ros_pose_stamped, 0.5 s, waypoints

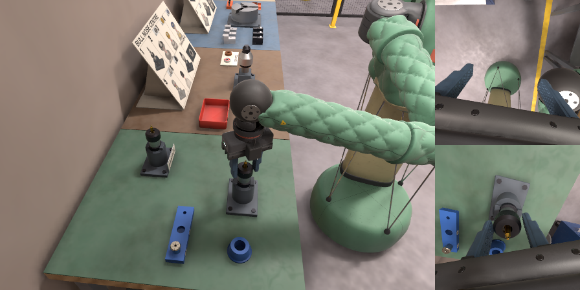R 759 -532 121, 0 0 -100, -65 76 0, 49. L 636 78 278, 0 0 -100, 0 -100 0, 110. Camera 1250 -420 677, -68 -26 -69, -35 94 -1
right_pose: {position: {x: 0.7589, y: -0.5317, z: 0.1206}, orientation: {x: -0.343, y: 0.939, z: -0.001, w: 0.001}}
right_gripper: {position: 0.0488}
left_pose: {position: {x: 0.6359, y: 0.0779, z: 0.2784}, orientation: {x: -1.000, y: 0.000, z: 0.001, w: 0.000}}
left_gripper: {position: 0.1100}

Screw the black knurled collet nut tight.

right_pose: {position: {x: 0.7588, y: -0.5316, z: 0.1206}, orientation: {x: -0.344, y: 0.939, z: -0.002, w: 0.000}}
right_gripper: {position: 0.0348}
left_pose: {position: {x: 0.6359, y: 0.0778, z: 0.2784}, orientation: {x: -1.000, y: 0.000, z: 0.000, w: 0.001}}
